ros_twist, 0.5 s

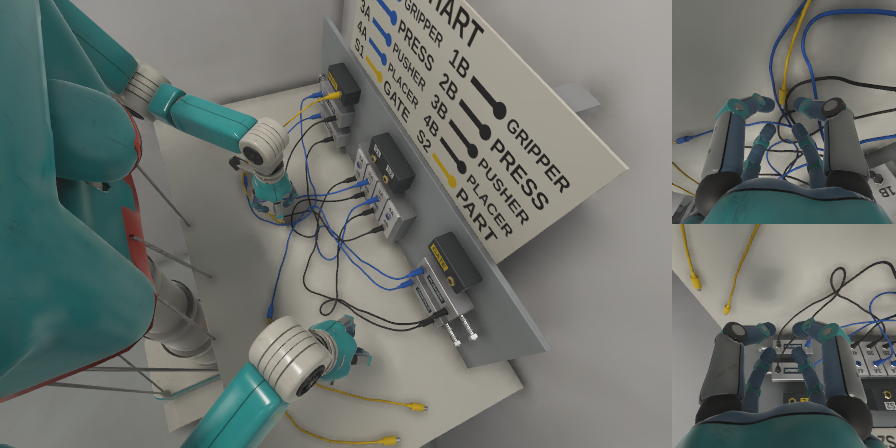R 334 -280 160, 44 1 -90, 63 71 31, 30, tips 0 -22 123, 22 0 123, 0 22 123, -22 0 123. L 329 79 68, 2 -3 -100, 8 100 -2, 33, tips 0 23 123, 23 0 123, 0 -23 123, -22 0 123. Base. Camera 237 -331 764, 26 40 -88, 91 -40 9

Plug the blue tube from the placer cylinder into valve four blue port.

right_twist: {linear: {x: 0.000, y: 0.000, z: 0.000}, angular: {x: 0.00, y: 0.00, z: 0.00}}
right_gripper: {position: 0.030}
right_thumb: {thumb_x: 0.000, thumb_y: 0.000, thumb_z: 0.000}
right_index: {index_x: 0.000, index_y: 0.000, index_z: 0.000}
right_middle: {middle_x: 0.000, middle_y: 0.000, middle_z: 0.000}
right_ring: {ring_x: 0.000, ring_y: 0.000, ring_z: 0.000}
left_twist: {linear: {x: -0.031, y: 0.040, z: -0.058}, angular: {x: -0.04, y: -0.05, z: -0.12}}
left_gripper: {position: 0.018}
left_thumb: {thumb_x: 0.000, thumb_y: -0.016, thumb_z: -0.002}
left_index: {index_x: -0.014, index_y: 0.000, index_z: -0.002}
left_middle: {middle_x: 0.000, middle_y: 0.015, middle_z: -0.003}
left_ring: {ring_x: 0.016, ring_y: 0.000, ring_z: -0.002}
cmd_vel: {linear: {x: 0.000, y: 0.000}, angular: {z: 0.000}}
